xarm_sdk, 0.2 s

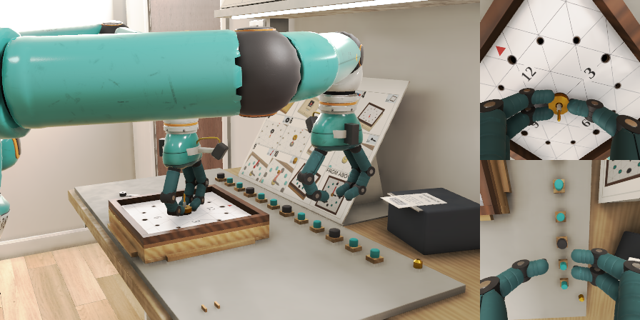R 636 -182 84, 1 1 -100, 100 -1 1, 26, tips 0 -22 130, 12 21 131, -12 21 131. L 438 -9 44, 0 -1 -100, -76 -65 0, 15, tips 0 17 129, 12 -15 130, -12 -15 131. Base. Camera 121 -825 337, 46 86 -22, 88 -47 -1
right.set_servo_cartesian([635.8, -182.0, 83.8, 179.7, -0.4, 89.6])
right.set_gripper_position(178)
right.move_thumb(0.0, -22.4, 129.5)
right.move_index(11.5, 21.2, 130.9)
right.move_middle(-11.5, 21.0, 131.0)
left.set_servo_cartesian([438.4, -8.6, 43.6, 179.9, -0.4, -49.3])
left.set_gripper_position(101)
left.move_thumb(0.0, 17.3, 129.3)
left.move_index(11.5, -14.7, 130.0)
left.move_middle(-11.5, -14.8, 130.6)
base.move(0.0, 0.0, 0.0)

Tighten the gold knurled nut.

right.set_servo_cartesian([635.9, -182.1, 83.6, 179.7, -0.4, 89.6])
right.set_gripper_position(179)
right.move_thumb(0.0, -22.0, 129.5)
right.move_index(11.5, 21.6, 130.8)
right.move_middle(-11.5, 21.7, 130.8)
left.set_servo_cartesian([438.6, -8.7, 43.6, 179.8, -0.4, -56.0])
left.set_gripper_position(2)
left.move_thumb(0.0, -0.3, 117.6)
left.move_index(11.5, 0.5, 122.0)
left.move_middle(-11.5, 1.2, 121.2)
base.move(0.0, 0.1, 0.0)
